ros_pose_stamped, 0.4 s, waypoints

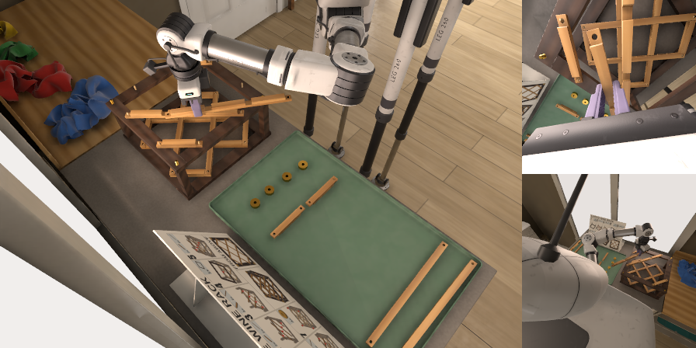R 698 -82 223, -1 1 -100, -59 -81 0, 15. Base. Camera 1024 527 934, -35 -41 -84, -72 70 -4
pose: {position: {x: 0.6980, y: -0.0825, z: 0.2231}, orientation: {x: -0.950, y: 0.311, z: 0.004, w: 0.002}}
gripper: {position: 0.0152}
base: {forward: 0.0000, left: 0.0000, turn_left: 0.000}

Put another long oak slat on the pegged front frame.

pose: {position: {x: 0.6984, y: -0.2344, z: 0.2208}, orientation: {x: -0.926, y: 0.378, z: 0.006, w: 0.003}}
gripper: {position: 0.0002}
